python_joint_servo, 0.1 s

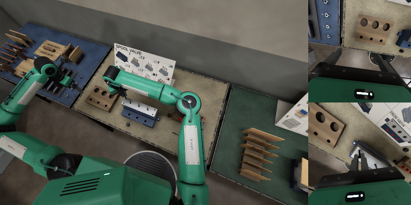R joints 95 -13 -87 73 -86 93 -133, 502 229 179, 0 0 -100, 63 -77 0, 9. L joints 91 88 -74 113 97 -106 19, 434 519 231, 0 0 -100, -10 -100 0, 110. Torso joints 592. Base. Camera 209 -113 942, 36 18 -92, 31 -95 -7
right.servo_j([1.666, -0.223, -1.525, 1.280, -1.493, 1.617, -2.321])
right.gripper.move(0.009)
left.servo_j([1.593, 1.543, -1.291, 1.965, 1.689, -1.845, 0.338])
left.gripper.move(0.110)
torso.move(0.592)
base.move(0.000, 0.000, 0.000)

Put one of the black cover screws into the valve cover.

right.servo_j([1.661, -0.224, -1.530, 1.280, -1.497, 1.611, -2.322])
right.gripper.move(0.000)
